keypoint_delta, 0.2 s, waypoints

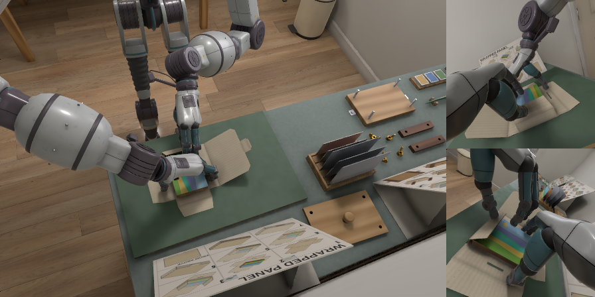R -35 909 410, 3 100 0, 93 -3 36, 119, tips 22 -13 151, 30 130 153, 6 130 154. L -44 860 497, 1 89 -46, -31 44 84, 33, tips 21 -30 154, 29 -84 155, 6 -84 155. Base. Camera 940, 7 86 50, 100 -8 0

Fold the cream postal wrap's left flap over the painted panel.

R501516500503496505482504497t500504501i500499500m499495502 L504512489501498497498503505t500499500i500501500m500500500 B500499500
